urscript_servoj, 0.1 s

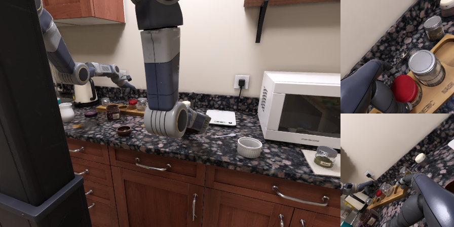R joints 36 6 -29 58 106 -58 -32, 494 -71 117, 9 99 -9, 100 -9 0, 91, tips 15 -6 124, 24 100 125, 6 100 125, -10 40 66, -21 39 59. L joints 12 44 -7 37 22 -45 -28, 680 250 74, 3 0 -100, -98 21 -3, 59, tips 21 -5 124, 24 -81 126, 6 -78 124, -10 -42 56, -22 -42 51. Torso joints 825. Base. Camera -317 -388 409, 88 32 -35, 34 -94 -1
servoj([0.6314, 0.1121, -0.5148, 1.0165, 1.8490, -1.0165, -0.5552]) # right
rq_move(13) # right
set_thumb([0.015, -0.006, 0.124]) # right
set_index([0.024, 0.100, 0.125]) # right
set_middle([0.006, 0.100, 0.125]) # right
set_ring([-0.010, 0.040, 0.066]) # right
set_little([-0.021, 0.039, 0.059]) # right
servoj([0.2046, 0.7662, -0.1166, 0.6507, 0.3783, -0.7905, -0.4830]) # left
rq_move(97) # left
set_thumb([0.021, -0.005, 0.124]) # left
set_index([0.024, -0.081, 0.126]) # left
set_middle([0.006, -0.078, 0.124]) # left
set_ring([-0.010, -0.042, 0.056]) # left
set_little([-0.022, -0.042, 0.051]) # left
set_torso([0.825])
set_base([0.000, 0.000, 0.0000])

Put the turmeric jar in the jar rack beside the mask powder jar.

servoj([0.6355, 0.1064, -0.5133, 1.0241, 1.8433, -1.0194, -0.5524]) # right
rq_move(11) # right
set_thumb([0.016, -0.007, 0.125]) # right
set_ring([-0.010, 0.040, 0.065]) # right
set_little([-0.021, 0.039, 0.060]) # right
servoj([0.2058, 0.7608, -0.1155, 0.6526, 0.3785, -0.7871, -0.4849]) # left
rq_move(86) # left
set_thumb([0.020, -0.004, 0.124]) # left
set_index([0.024, -0.085, 0.126]) # left
set_middle([0.006, -0.082, 0.124]) # left
set_ring([-0.010, -0.042, 0.057]) # left
set_base([0.000, 0.000, -0.0003])
